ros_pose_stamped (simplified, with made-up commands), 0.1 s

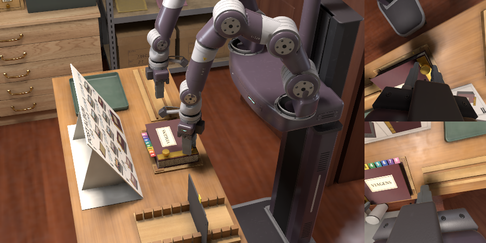R 396 -169 977, 0 0 -100, -6 -100 0, 0. L 370 84 932, -1 0 -100, 65 76 0, 33. Base. Camera 842 1343 2129, -26 -73 -63, -95 32 2
right_pose: {position: {x: 0.3958, y: -0.1689, z: 0.9766}, orientation: {x: 1.000, y: -0.029, z: -0.002, w: 0.001}}
right_gripper: {position: 0.0000}
left_pose: {position: {x: 0.3703, y: 0.0843, z: 0.9319}, orientation: {x: -0.345, y: -0.939, z: 0.000, w: 0.004}}
left_gripper: {position: 0.0335}
base: {forward: 0.0000, left: 0.0000, turn_left: 0.000}

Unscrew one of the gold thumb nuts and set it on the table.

right_pose: {position: {x: 0.3959, y: -0.1689, z: 0.9765}, orientation: {x: 1.000, y: -0.029, z: -0.002, w: 0.001}}
right_gripper: {position: 0.0003}
left_pose: {position: {x: 0.3709, y: 0.0847, z: 0.9320}, orientation: {x: -0.547, y: -0.837, z: -0.001, w: 0.004}}
base: {forward: 0.0002, left: 0.0001, turn_left: 0.000}
